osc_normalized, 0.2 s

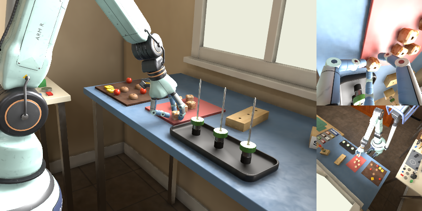R 416 137 26, 38 2 -93, 92 4 38, 37, tips 0 -16 133, 28 16 148, -28 16 147. Base. Camera 108 -740 405, 26 90 -35, 96 -27 3

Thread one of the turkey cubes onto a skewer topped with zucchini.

[0.000, 0.000, 0.000, 0.000, 0.000, 0.000, 0.54, 0.000, 0.000, 0.000, -0.022, -0.011, 0.000, 0.012, -0.009, -0.002, 0.000, 0.000, 0.000]
